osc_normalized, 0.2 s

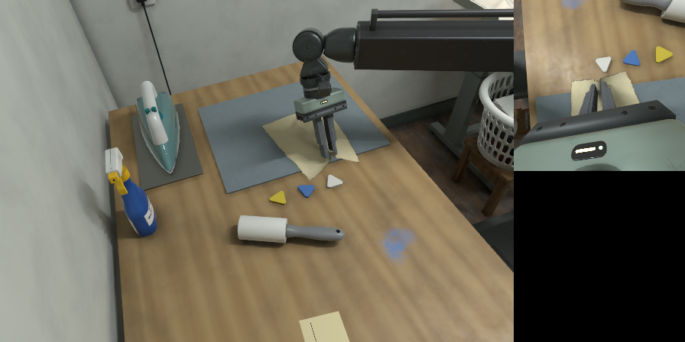R 763 -275 41, -3 42 -91, 100 8 0, 11. Camera 1074 332 709, -14 -67 -73, -95 30 -10

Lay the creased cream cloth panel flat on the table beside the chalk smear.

[-0.020, 0.037, 0.000, -0.007, 0.007, 0.023, 0.90]
